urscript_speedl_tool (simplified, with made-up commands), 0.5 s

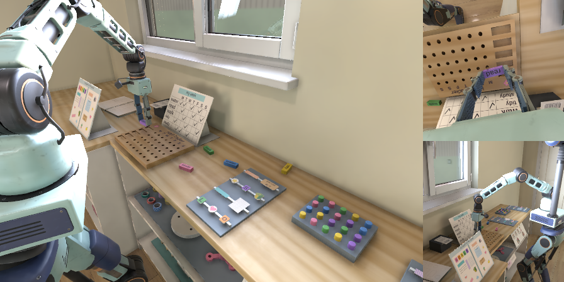R -311 423 1004, 0 100 0, -72 0 70, 53. Base. Camera 1281, -1 48 88, 100 2 0

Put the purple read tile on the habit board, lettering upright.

speedl(in_tool([-0.007, 0.076, 0.038, 0.00, 0.00, 0.20]), a=5)
rq_move(174)
set_base([0.000, 0.000, 0.000])
